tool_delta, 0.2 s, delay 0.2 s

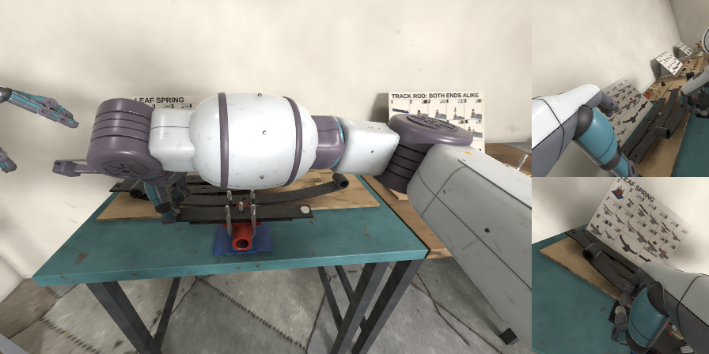R -211 322 373, 0 100 0, -8 0 100, 5, tips 24 39 134, 27 74 135, 8 55 83. L -505 168 433, 38 89 24, -52 42 -74, 119, tips 21 14 152, 30 -130 154, 6 -130 154. Base. Head -4 31. Camera 401, 0 52 86, 100 0 0

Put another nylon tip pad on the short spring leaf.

R500500502500500500495t500504499i500497499m500500500 L500500500 B500500500
